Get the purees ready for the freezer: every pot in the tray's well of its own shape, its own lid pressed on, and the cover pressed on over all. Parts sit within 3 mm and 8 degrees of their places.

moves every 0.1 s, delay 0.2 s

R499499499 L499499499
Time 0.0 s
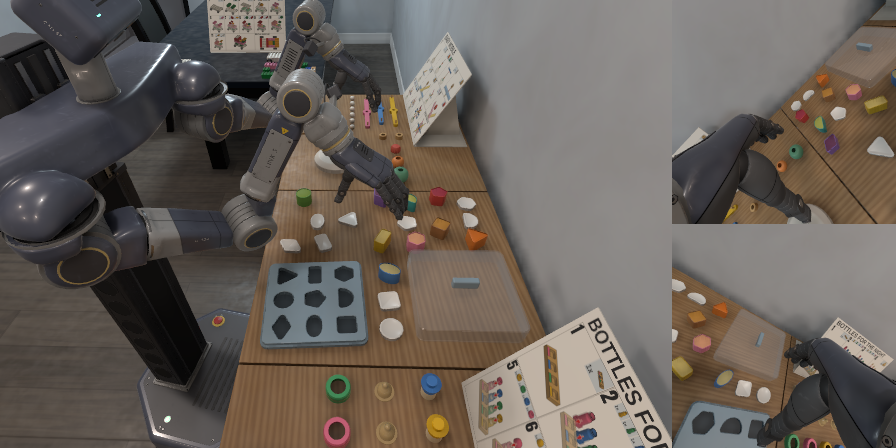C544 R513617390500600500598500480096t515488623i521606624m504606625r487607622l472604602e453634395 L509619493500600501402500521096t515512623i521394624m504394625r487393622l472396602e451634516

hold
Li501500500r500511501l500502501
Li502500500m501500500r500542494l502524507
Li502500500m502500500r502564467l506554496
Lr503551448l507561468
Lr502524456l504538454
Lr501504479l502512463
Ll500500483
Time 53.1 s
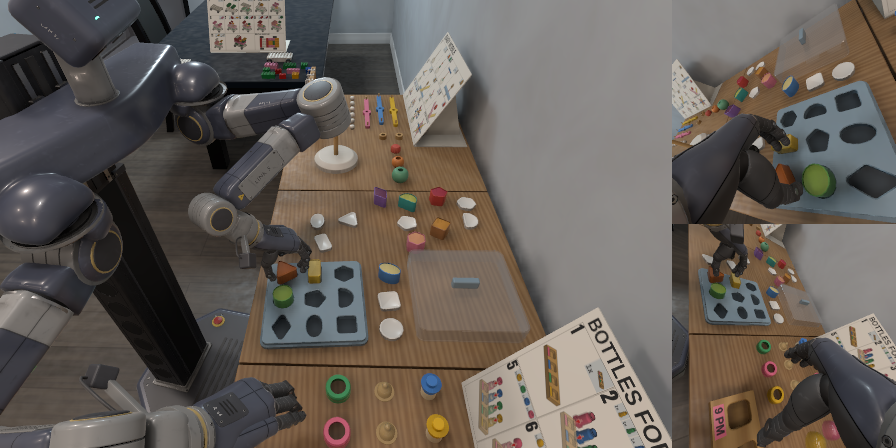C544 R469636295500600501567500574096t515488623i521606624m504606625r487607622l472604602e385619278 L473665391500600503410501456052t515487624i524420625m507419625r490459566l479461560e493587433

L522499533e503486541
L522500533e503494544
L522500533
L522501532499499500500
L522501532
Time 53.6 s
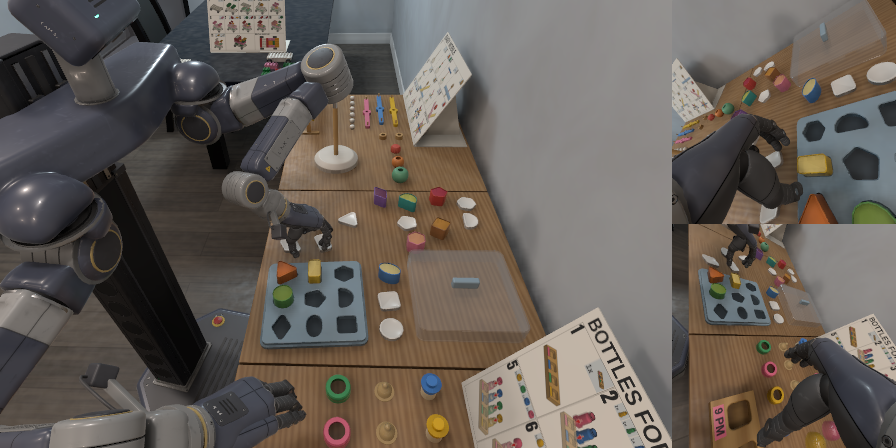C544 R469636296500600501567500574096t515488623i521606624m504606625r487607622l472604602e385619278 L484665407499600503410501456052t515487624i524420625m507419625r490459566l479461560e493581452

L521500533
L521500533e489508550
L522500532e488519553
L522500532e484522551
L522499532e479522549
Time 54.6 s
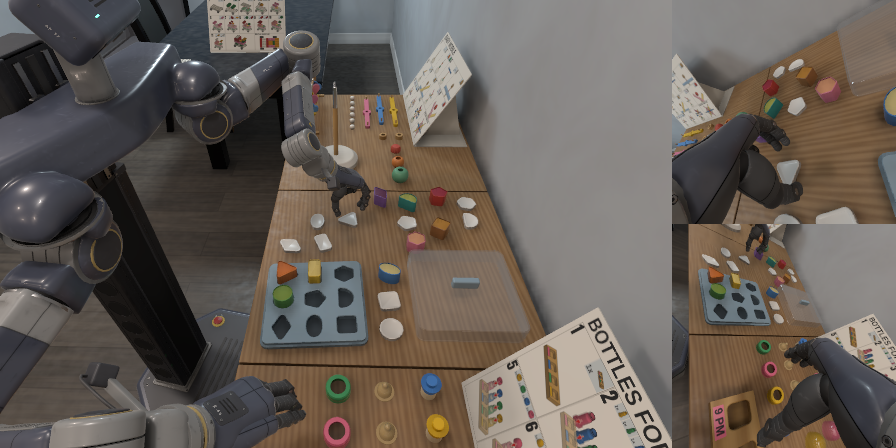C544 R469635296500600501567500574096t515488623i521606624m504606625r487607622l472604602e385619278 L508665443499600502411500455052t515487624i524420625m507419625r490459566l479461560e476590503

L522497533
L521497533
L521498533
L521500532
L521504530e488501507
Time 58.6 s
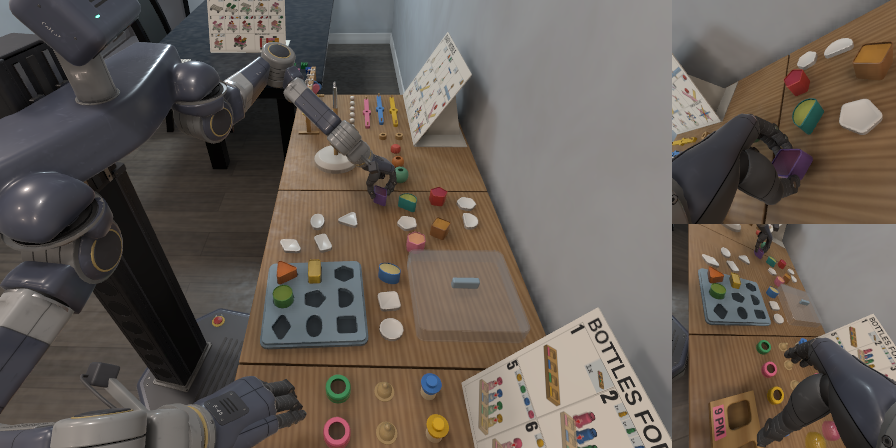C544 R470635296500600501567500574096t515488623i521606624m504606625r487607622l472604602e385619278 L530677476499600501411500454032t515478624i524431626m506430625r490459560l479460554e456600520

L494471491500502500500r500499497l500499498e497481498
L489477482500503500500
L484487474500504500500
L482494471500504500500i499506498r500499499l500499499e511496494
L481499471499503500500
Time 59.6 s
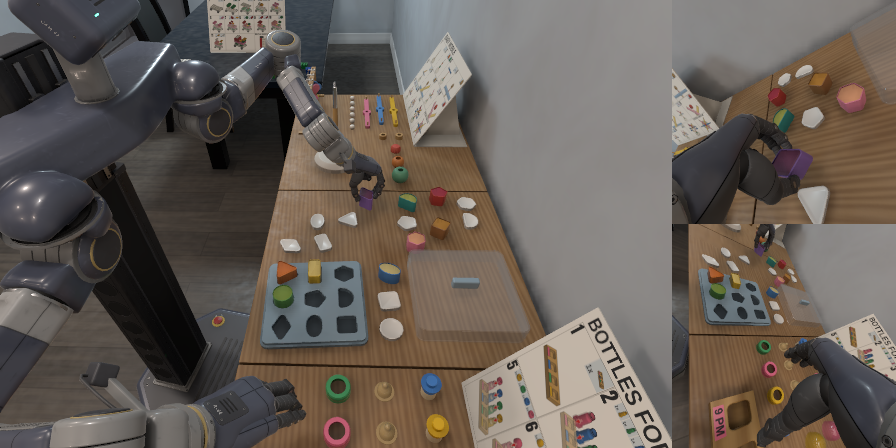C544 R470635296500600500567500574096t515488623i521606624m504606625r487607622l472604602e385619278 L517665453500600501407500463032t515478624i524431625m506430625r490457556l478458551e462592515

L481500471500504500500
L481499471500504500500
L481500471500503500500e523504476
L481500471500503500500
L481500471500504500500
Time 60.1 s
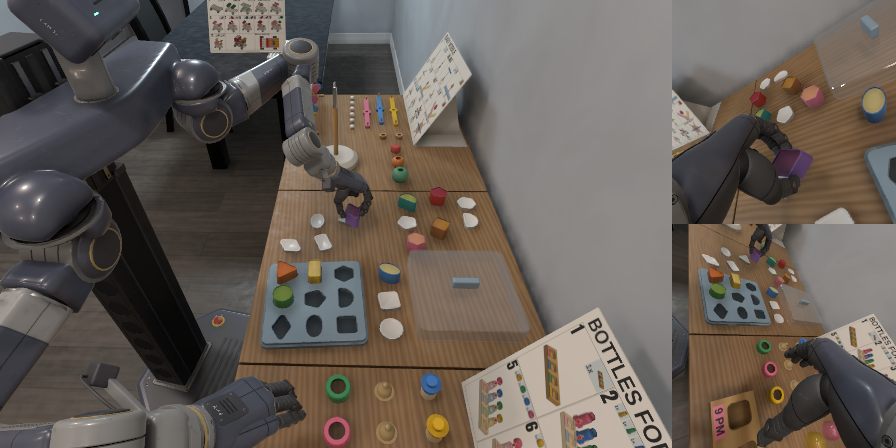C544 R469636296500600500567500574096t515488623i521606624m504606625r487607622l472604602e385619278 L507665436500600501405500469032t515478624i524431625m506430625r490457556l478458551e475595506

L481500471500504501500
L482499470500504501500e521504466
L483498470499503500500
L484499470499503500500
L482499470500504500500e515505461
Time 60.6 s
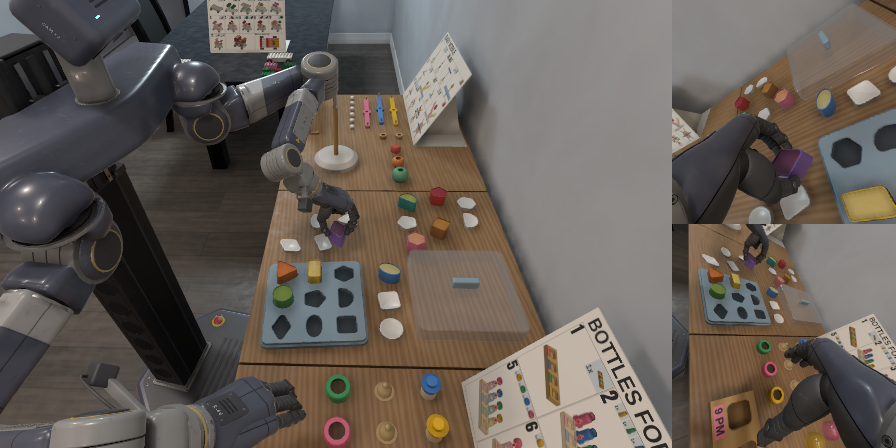C544 R469635296500600500567500574096t515488623i521606624m504606625r487607622l472604602e385619278 L498665419499600501403500476032t515478624i524431625m506430625r490457556l478458551e487597490

L481499471500504500500
L481500471500503500500t499488498e510500459
L482501471500503500500e507490456
L482500471500504500500e504491458
L481500471500504500500t501486497m500508497e500491459
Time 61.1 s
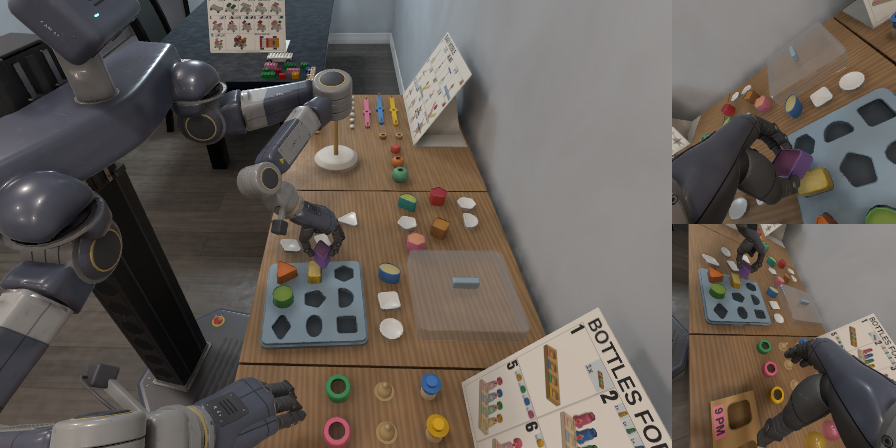C544 R469636296500600501567500574096t515488623i521606624m504606625r487607622l472604602e385619278 L488666400500600501401500483032t514478624i524431625m506430625r490457556l478458551e496598463

L479500471500504500500e497489458
L479498471499504500500
L481498471499503500500e495500464
L482501472500503501500t502485497i499506499e492494464
L482500472500504500500e489489464
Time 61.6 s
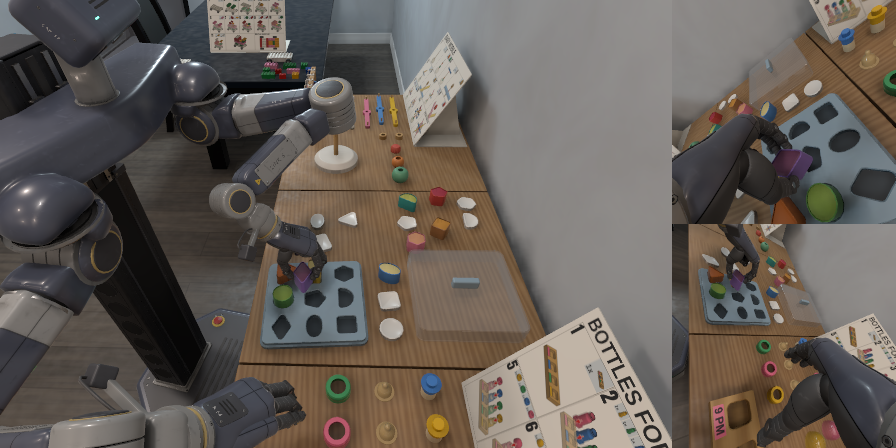C544 R469636295500600500567500574096t515488623i521606624m504606625r487607622l472604602e385619278 L478665385500600501401500489032t514478624i524431625m506431625r490457556l478458551e496595444

L481501472499504500500t502483496i499507498m500509497
L482506474499503500500e489505470
L485512477500502500500
L490516486
L496516494
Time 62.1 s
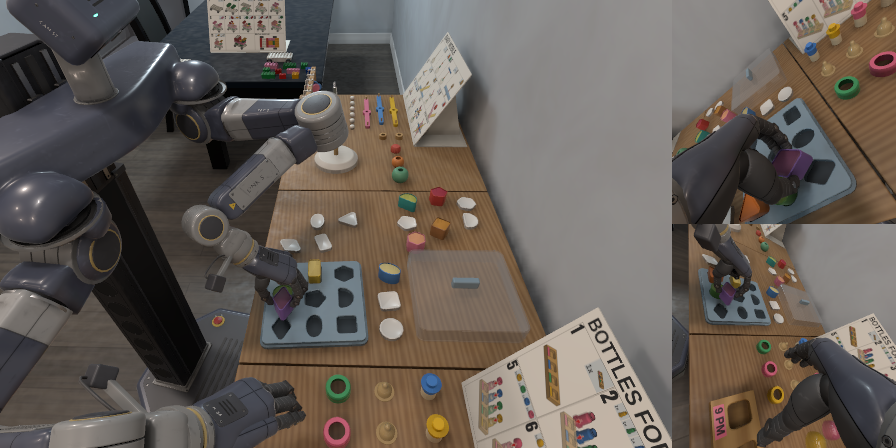C544 R469636296500600501567500574096t515488623i521606624m504606625r487607622l472604602e385619278 L468669367500600501400500496032t515478624i524431625m506431625r490457556l478458551e490595422

L499513499
L499509501
L499504502
hold
hold
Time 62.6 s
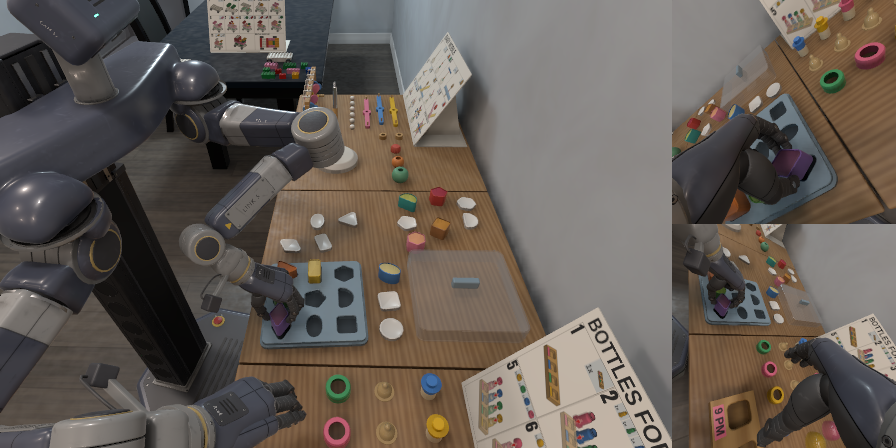C544 R470636296500600500567500574096t515488623i521606624m504606625r487607622l472604602e385619278 L467675366500600501400500496032t515478624i524431625m506431625r490457556l478458551e489599419

hold
hold
L500499502
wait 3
L499500500
L499502500501499500500
L499503500501498500500
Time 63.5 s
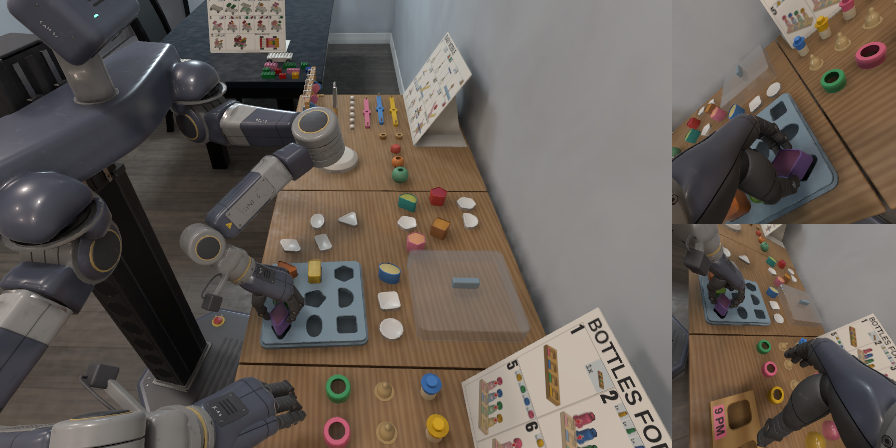C544 R469636296500600501567500574096t515488623i521606624m504606625r487607622l472604602e385619278 L467675366500600501400500496032t515478624i524431625m506431625r490457556l478458551e489599420

L499503500501498500500
L499503500501498500500e497499495
L499503500
L500502500
L500503501
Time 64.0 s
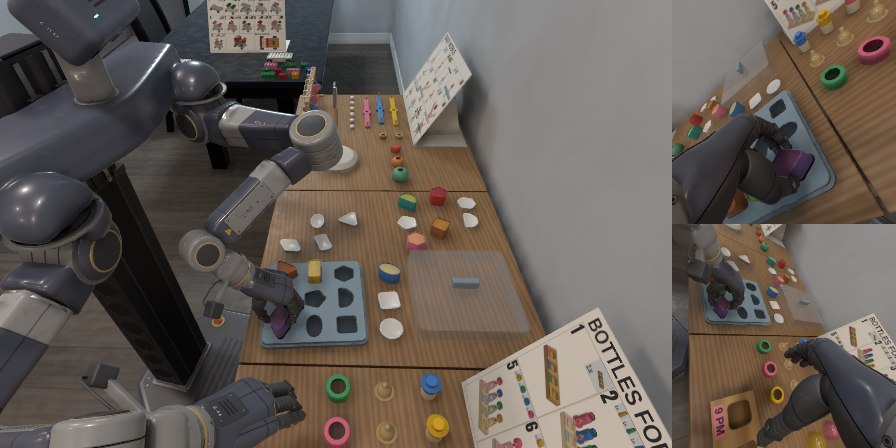C544 R469636296500600500567500574096t515488623i521606624m504606625r487607622l472604602e385619278 L467677365500600503400500493032t515478624i524431625m506431625r490457556l478458551e488600418

L500503501
L499503501
L499502501
L499502501
L499502501
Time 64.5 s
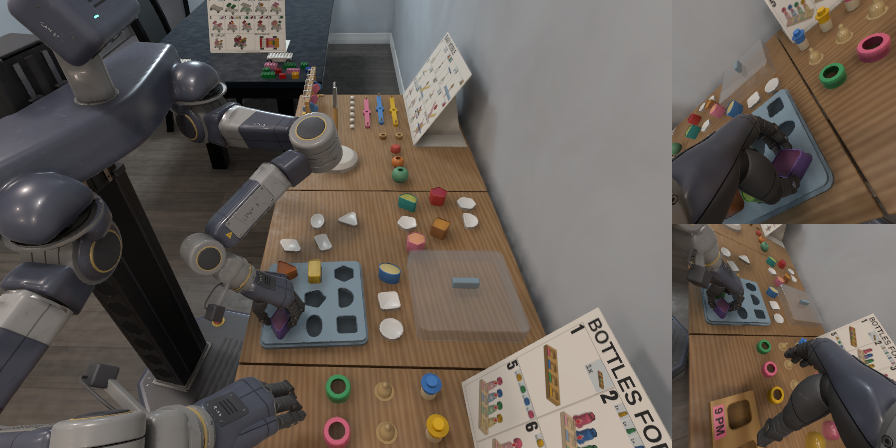C544 R469636296500600501567500574096t515488623i521606624m504606625r487607622l472604602e385619278 L467679365499600503400500493032t515478624i524431625m506431625r490457556l478458551e488601417

L499502501
L500501501
L500501501
hold
L499500501
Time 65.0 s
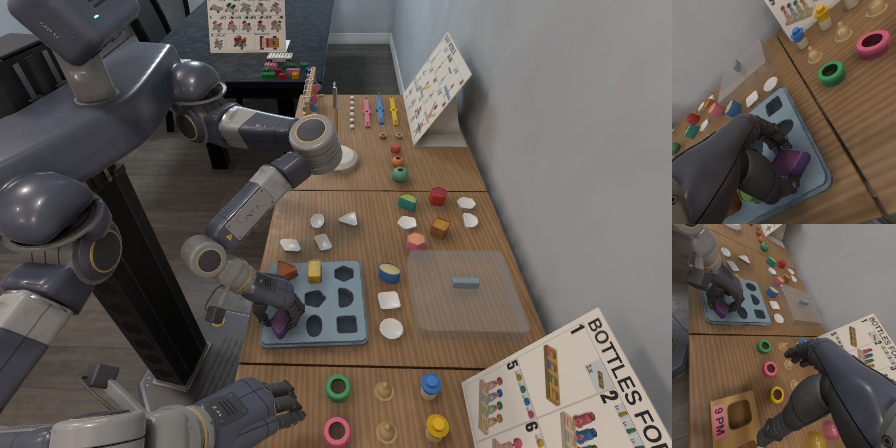C544 R469636296500600501567500574096t515488623i521606624m504606625r487607622l472604602e385619278 L467680365500600503400500493032t515478624i524431625m506431625r490457556l478458551e488602417

L499500501
L500501501
hold
hold
L499499501t502482496i499507499
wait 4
L500500501
Lt501491498i499504499m500505498
Lt500499500i500500501m500501500
Lt500501500i500498500m500498500
Lt500502500i500497500m500497500
Lt500503500i500496500m500496500
Lt500504500i500495500m500495500r500501502l500501501
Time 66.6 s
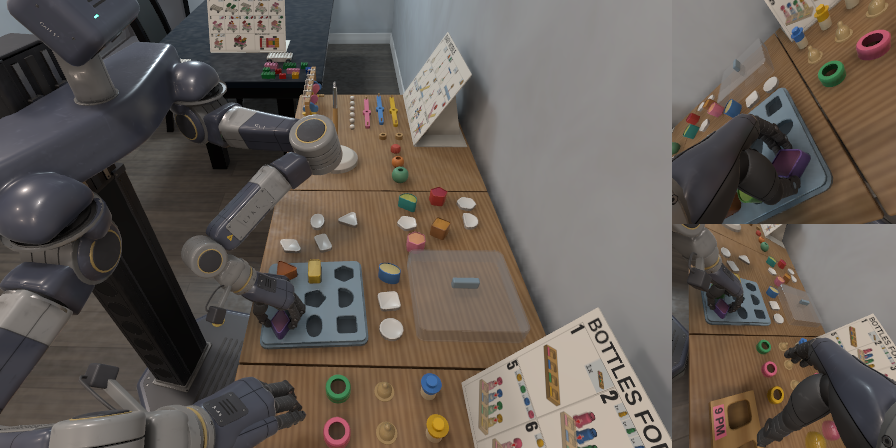C544 R469636296500600501567500574096t515488623i521606624m504606625r487607622l472604602e385619278 L468680365500600503400500493035t515479625i524430626m506430625r490457556l478458551e488602417

Lt500503500r500503503l501503503
Lr500502506l500501504
Ll500501503
Lr500500503l500499504
Lr500500502l501501504
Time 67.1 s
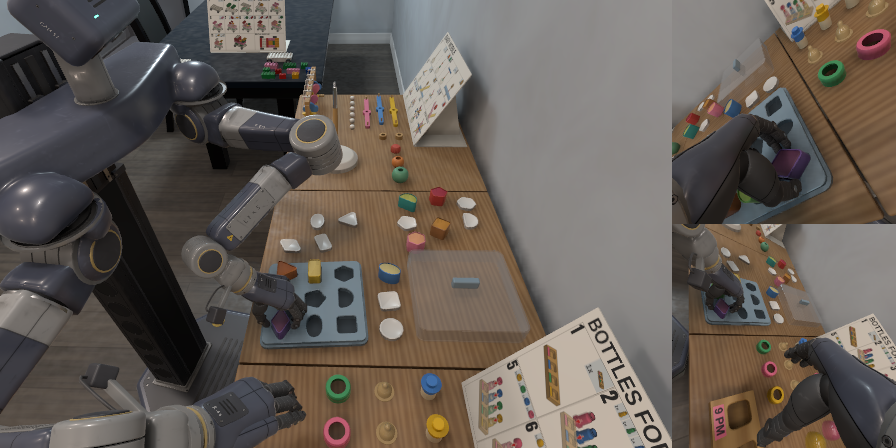C544 R469636296500600501567500574096t515488623i521606624m504606625r487607622l472604602e385619278 L468680365500600503400500493044t515483625i524424626m506424625r490460559l478460554e488602417

Lr500500502l501501504
Lt500499500r500500502
Lr500500502
Lr500500502
L499497502
L499493502
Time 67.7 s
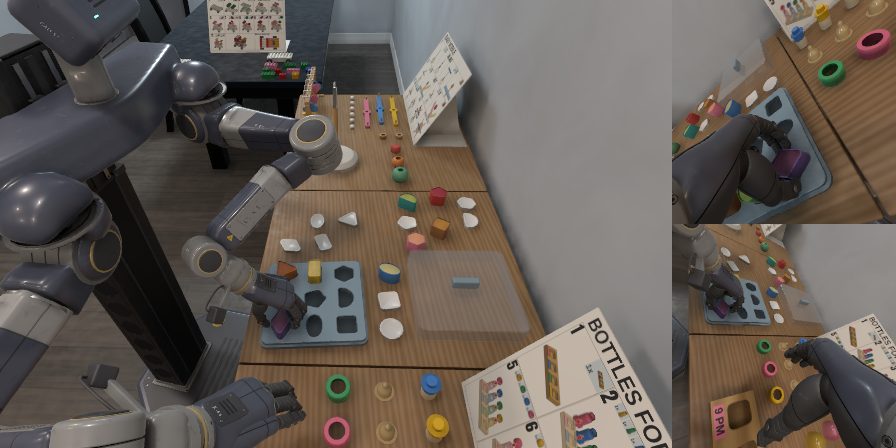C544 R469636296500600501567500574096t515488623i521606624m504606625r487607622l472604602e385619278 L468680365499600503400500493044t515483625i524424626m506424625r490460565l479461559e488602417

L499486502
L499479502
L503474505
L511472510e506480517
L518477518t500508500i500492500m500492500
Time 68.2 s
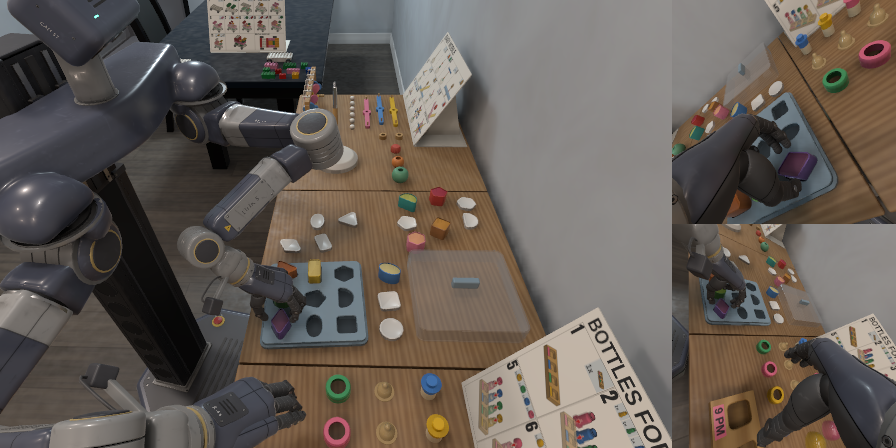C544 R469636296500600501567500574096t515488623i521606624m504606625r487607622l472604602e385619278 L467673366499600503400500493044t515483625i524424626m506424625r490460566l479461559e489600418

L523487525
L527495528
L528498529e510492539
L526499529
L525499528
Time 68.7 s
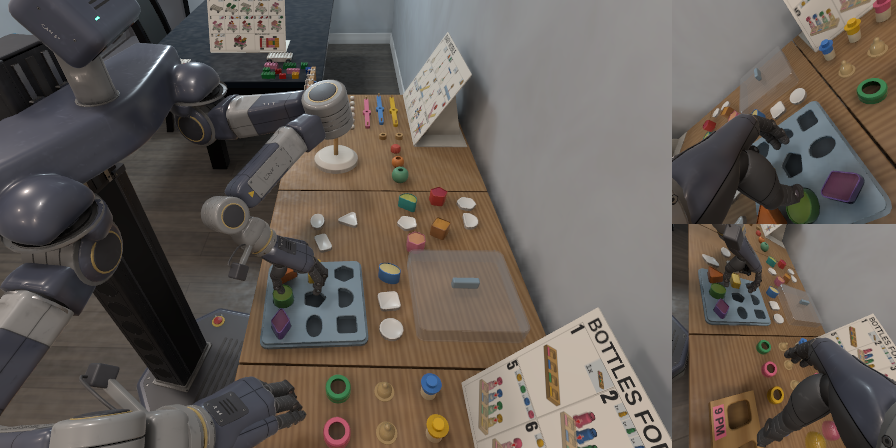C544 R470635296500600501567500574096t515488623i521606624m504606625r487607622l472604602e385619278 L481665379499600503400500493059t515490625i524416626m506416625r490460566l479461559e495591439

L526500528e501493540
L526500528
L526501528499499500500
L526500527e496494537
L526500527
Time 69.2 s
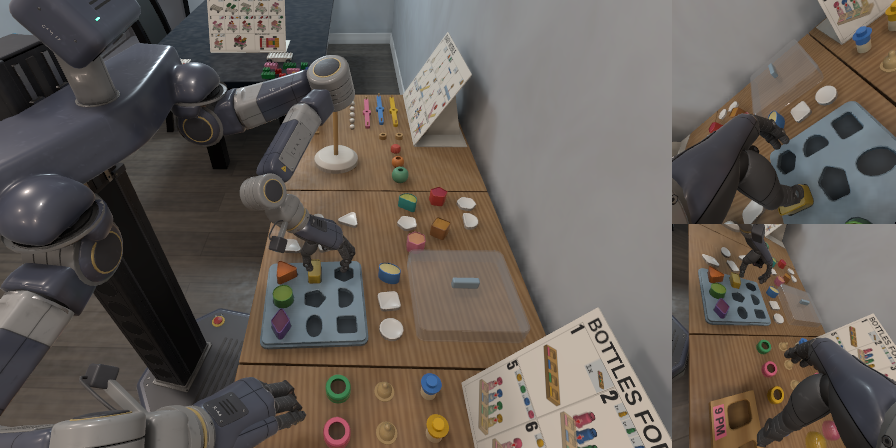C544 R469636296500600501567500574096t515488623i521606624m504606625r487607622l472604602e385619278 L495665394499600502400499492059t515490625i524416626m506416625r490460566l479461559e495588462

L526500528
L527500529e488495535
L527499529
L527500529
L527500529
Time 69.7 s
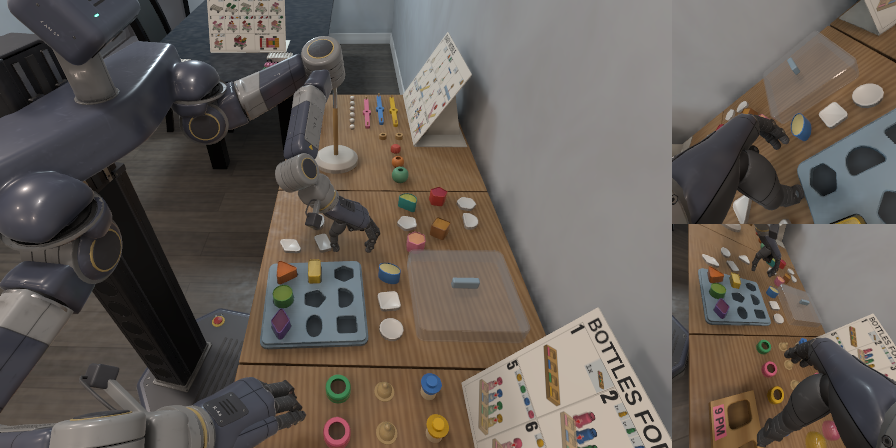C544 R469636296500600501567500574096t515488623i521606624m504606625r487607622l472604602e385619278 L509665408499600502400499492059t515490625i524416626m506416625r490460566l479461559e491585478

L526500529e487509530
L526500528
L526500528499499499500e487513525
L526499528e486518525
L526499528
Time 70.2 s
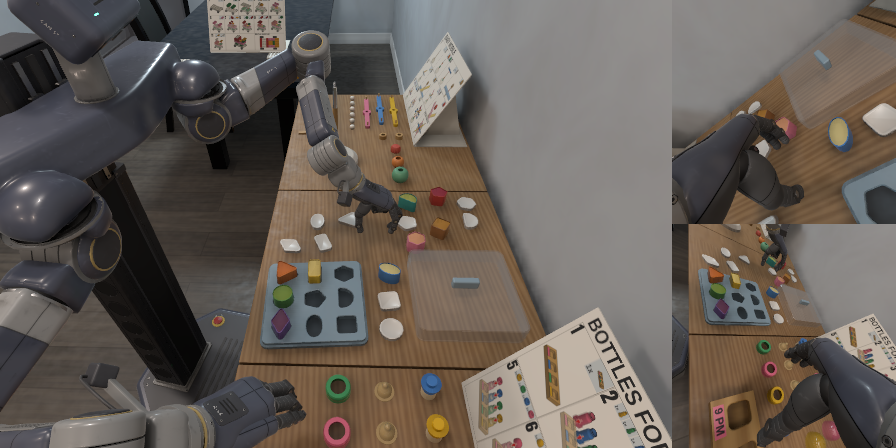C544 R469636296500600501567500574096t515488623i521606624m504606625r487607622l472604602e385619278 L524666424499600502400499492059t515490625i524416626m506416625r490460566l479461559e483587494

L526499529
L526499529
L526499529
L526499528e493500507
L528500526
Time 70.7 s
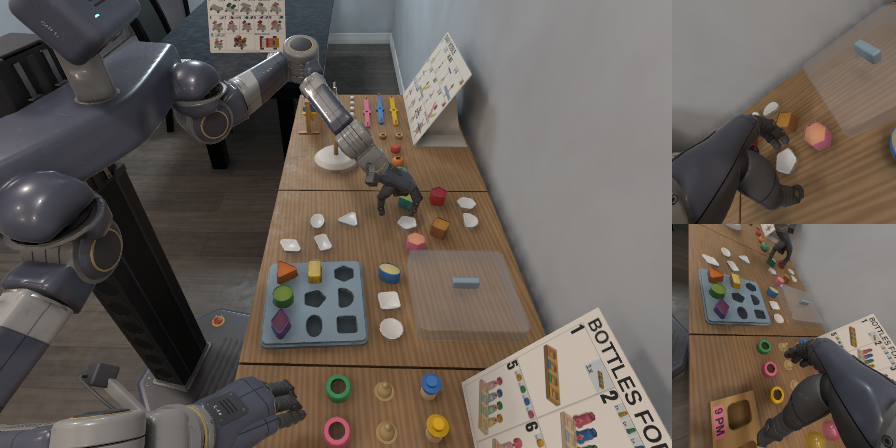C544 R469636296500600500567500574096t515488623i521606624m504606625r487607622l472604602e385619278 L538665440500600502400500491059t515490625i524416626m506416625r490460566l479461559e475593505

L528500526
L526499527500499500500
L525499528e499503501
L525500528
L526500528
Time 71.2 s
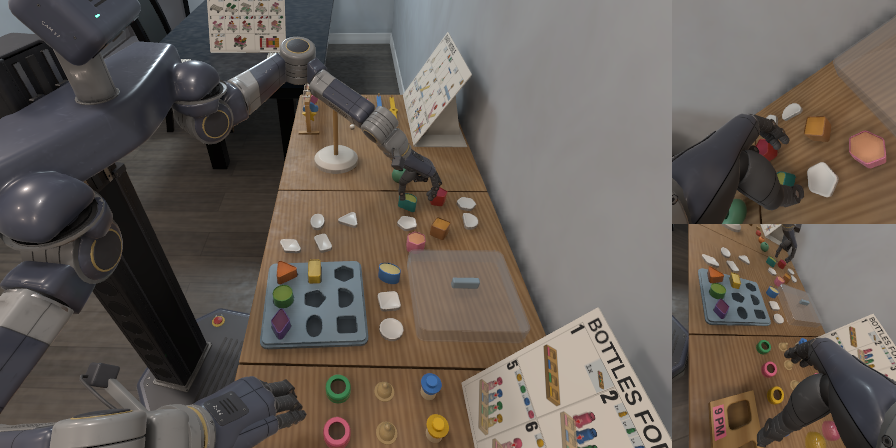C544 R469636296500600500567500574096t515488623i521606624m504606625r487607622l472604602e385619278 L555666457499600501400499491059t515490625i524416626m506416625r490460566l479461559e472595508

L526499527e504507498
L526501526499500499500
L525505525
L520514521
L514524515
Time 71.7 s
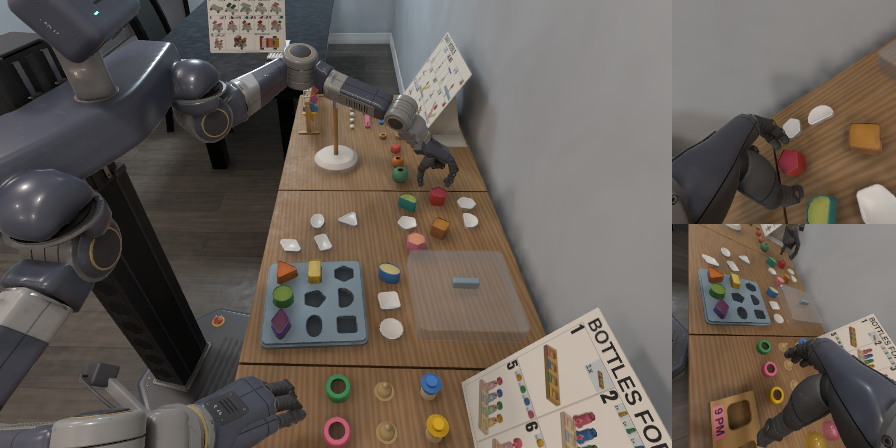C544 R469636296500600500567500574096t515488623i521606624m504606625r487607622l472604602e385619278 L568666471499600501400499491059t515490625i524416626m506416625r490460566l479461559e473598508

L507529507e507516493
L502526503
L500518501
L499512500
L499506500
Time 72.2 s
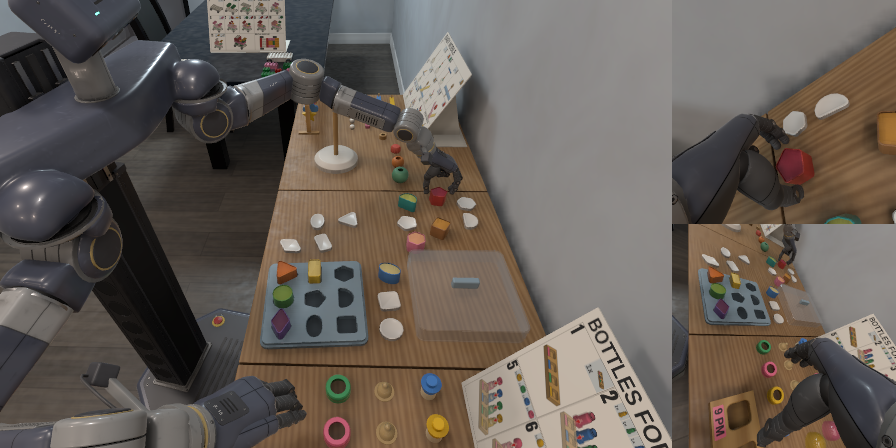C544 R470636296500600500567500574096t515488623i521606624m504606625r487607622l472604602e385619278 L574679476499600501400500491059t515490625i524416626m506416625r490460566l479461559e476607505

hold
hold
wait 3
L498499500
hold
L499499500
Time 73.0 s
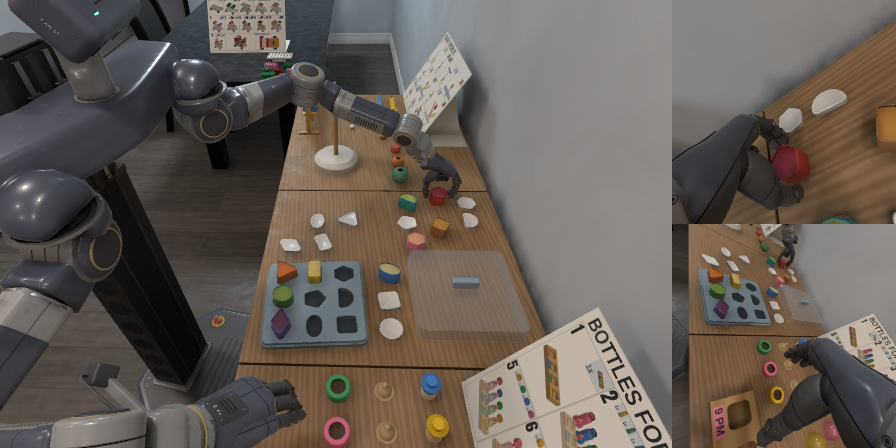C544 R469636296500600500567500574096t515488623i521606624m504606625r487607622l472604602e385619278 L574682476500600501400500491059t515490625i524416626m506416625r490460566l479461559e477609505

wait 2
L500499500t500497500
L501498500t500493500i500502500m500503500r500500499l500500499
Lt500496500i500503500r499500500l500499500
Lt500495500i500505500m500505500r500500501l500500501
L499500501t500496500i500505500m500505500r500500501l500500501
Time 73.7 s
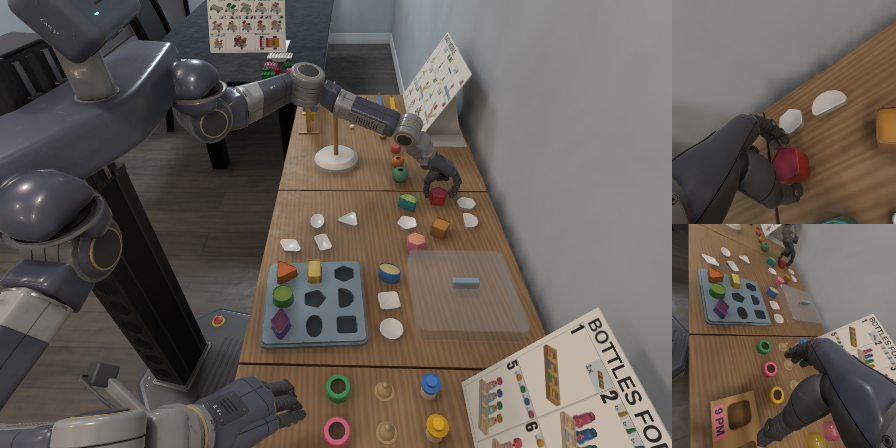C544 R469636296500600500567500574096t515488623i521606624m504606625r487607622l472604602e385619278 L574681476500600501400500491054t515486625i524417626m506417625r490460565l479461559e477609504

Li500505500m500505500
Lt500496500i500505500m500505500
L499499500t500496500i500506500m500505500
Lt500496500i500506500m500505500
Lt500497499i500502499m500501499
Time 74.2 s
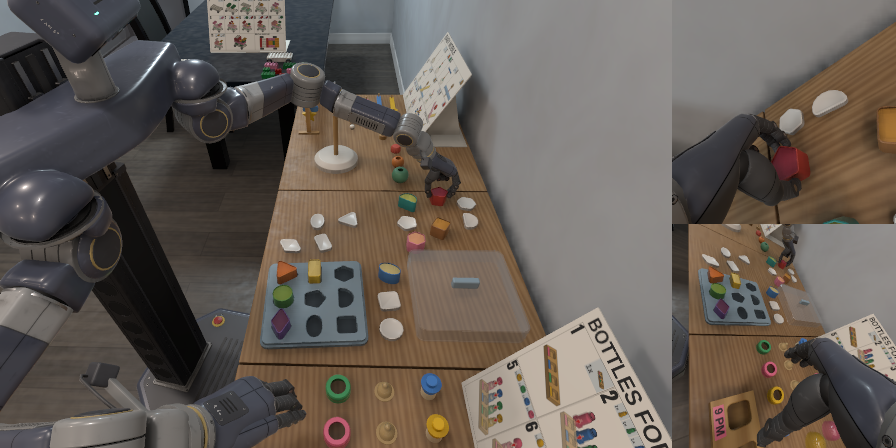C544 R469636296500600500567500574096t515488623i521606624m504606625r487607622l472604602e385619278 L574682476500600501400500491042t515481625i524425626m506425625r490460566l479461560e477609504

Lt501490498i499504499m500503499r500500498l500500498
Lt501483496i499506498m500505498r500500497l501500497
Lt501482496i499508498m500507498
Li499509498m500508498r500500497l501499497
Li499510499m500509498r500500497
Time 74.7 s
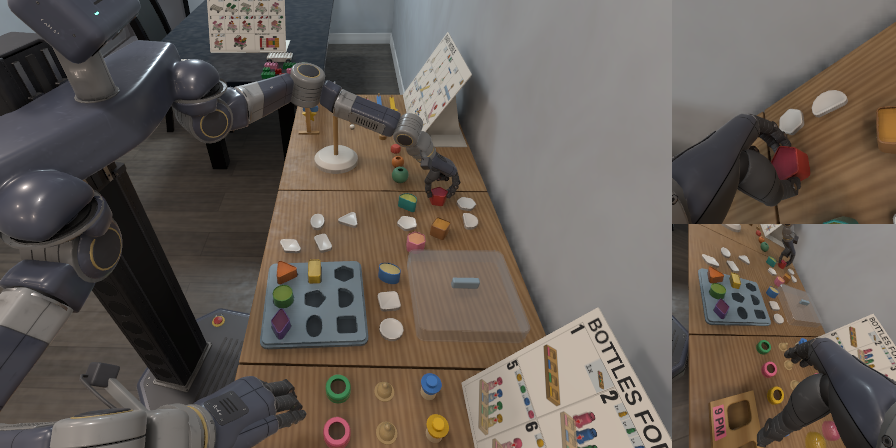C544 R470636296500600500567500574096t515488623i521606624m504606625r487607622l472604602e385619278 L574682476500600501400500491039t515479624i524426625m506426625r490460564l479461558e477609504

L499495500l500500498
L499490500r500500497l500500498
L499483500
L499477500m500508498r500499497l500499498e500486500
Re502501499 L496471497
